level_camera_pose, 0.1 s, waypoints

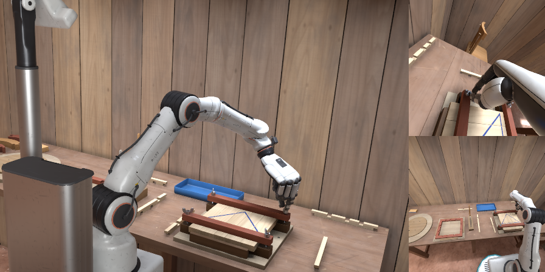R 337 658 1476, 4 100 2, 74 -2 -68, 0, tips 23 57 176, 25 79 180, 9 64 89, -14 61 79, -31 59 72. Base. Camera 790, 2 27 96, 100 -6 0
R584665619504600502574498432000t500500500i500500500m500500500r500500500l500500500 B500500500

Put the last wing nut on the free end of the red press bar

R584666621497600504574505432000t500492500i499506499m500500503r500499502l501499503
